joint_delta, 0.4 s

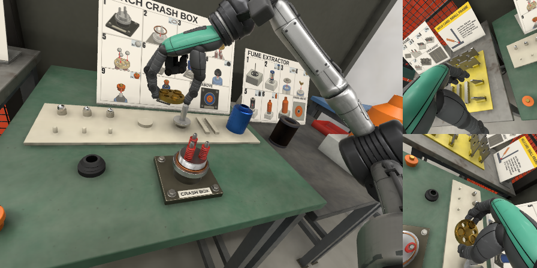R joints 126 73 -71 102 112 -83 -17, 542 -277 127, 1 0 -100, 64 77 0, 45, tips 15 17 124, 24 77 125, 6 77 125, -10 42 56, -22 42 51. L joints 148 33 -64 100 92 -115 66, 469 83 285, 0 0 -100, -100 0 0, 96, tips 15 12 123, 21 -106 124, 4 -106 125, -13 -107 122, -28 -104 102. Torso joints 62. Base. Head -42 14. Camera 252 -62 271, 56 -65 -51, -61 -74 27

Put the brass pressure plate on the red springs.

R510583536620522484578485t501511498i499494500m500495499r500500500l501499501 L501500500499500499500500 B500500500
